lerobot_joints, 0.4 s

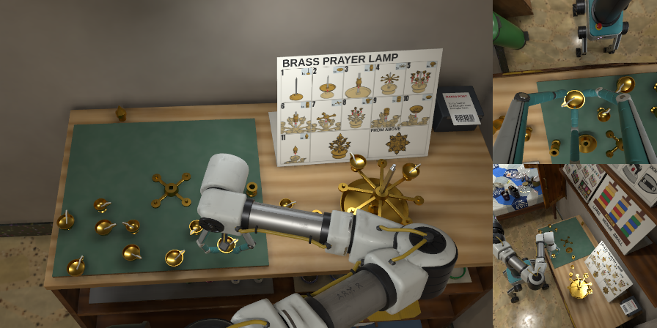R joints 70 68 -86 140 72 -86 18, 391 -242 67, 0 0 -100, 58 82 0, 36, tips 0 -25 198, 21 12 199, -21 12 199. Torso joints 367. Base. Camera -124 -221 1183, 55 -6 -83, -7 -100 3
{"j1.pos": 70.2, "j2.pos": 67.9, "j3.pos": -86.1, "j4.pos": 140.5, "j5.pos": 72.3, "j6.pos": -86.3, "j7.pos": 18.0, "grip.pos": 20, "thumb_x.pos": 0.0, "thumb_y.pos": -24.5, "thumb_z.pos": 198.5, "index_x.pos": 20.5, "index_y.pos": 12.0, "index_z.pos": 198.7, "middle_x.pos": -21.4, "middle_y.pos": 11.9, "middle_z.pos": 198.8, "t1.pos": 366.9, "forward.pos": 0.0, "left.pos": 0.0, "turn_left.pos": 0.0}

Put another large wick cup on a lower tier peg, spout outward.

{"j1.pos": 71.9, "j2.pos": 79.1, "j3.pos": -82.5, "j4.pos": 139.1, "j5.pos": 78.4, "j6.pos": -85.1, "j7.pos": 10.0, "grip.pos": 12, "thumb_x.pos": 0.0, "thumb_y.pos": -20.4, "thumb_z.pos": 197.5, "index_x.pos": 12.6, "index_y.pos": 8.0, "index_z.pos": 196.7, "middle_x.pos": -12.4, "middle_y.pos": 7.9, "middle_z.pos": 196.8, "t1.pos": 366.9, "forward.pos": 0.1, "left.pos": -0.1, "turn_left.pos": 0.0}
